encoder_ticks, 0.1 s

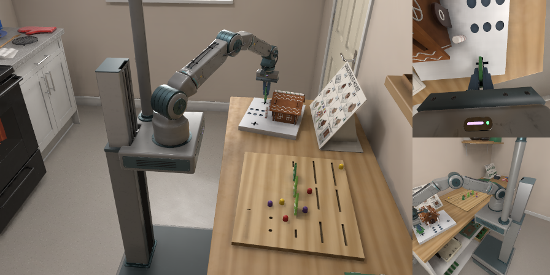R joints -54 63 1 56 -1 62 159, 458 554 88, 0 0 -100, -97 24 0, 6. Torso joints 603. Base. Camera 359 -1272 984, -10 83 -55, 99 11 -1
1437,2761,2063,2680,2031,2748,3854,6,603,0,0,2048

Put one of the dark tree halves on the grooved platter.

1436,2767,2063,2679,2032,2744,3855,4,603,0,0,2048
